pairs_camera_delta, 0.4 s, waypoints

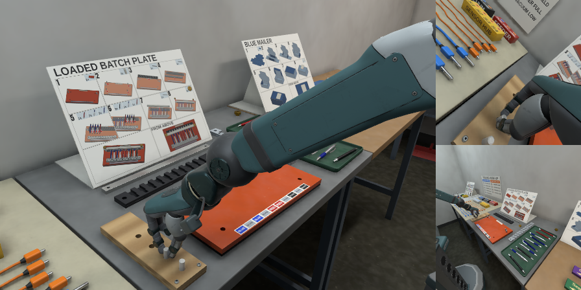R -90 181 609, -5 90 42, -83 -27 49, 0, tips 15 36 124, 17 55 126, 6 44 68. Base. Camera 460, 5 -90 -42

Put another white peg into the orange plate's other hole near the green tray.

position x=+1 y=-17 z=-8 thumb thumb_x=+1 thumb_y=+11 thumb_z=-4 index index_x=+1 index_y=-12 index_z=-5 middle middle_x=+0 middle_y=+0 middle_z=-3 | base forward=+0 left=+0 turn_left=+0.0
